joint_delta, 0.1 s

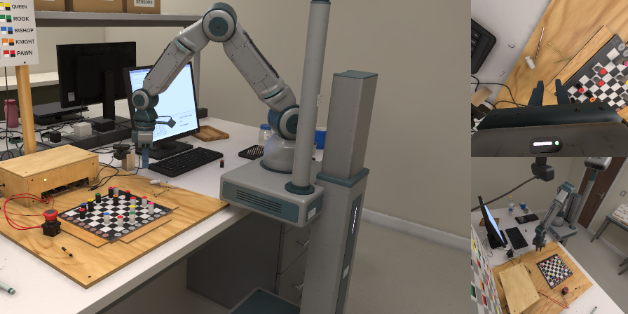R joints -52 34 -23 112 22 38 -31, 452 264 102, 0 1 -100, -72 69 1, 23. Torso joints 546. Base. Camera -580 1248 622, 53 -78 -33, -82 -57 6

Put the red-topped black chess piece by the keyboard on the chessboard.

R560488485528506487417500 B500500500
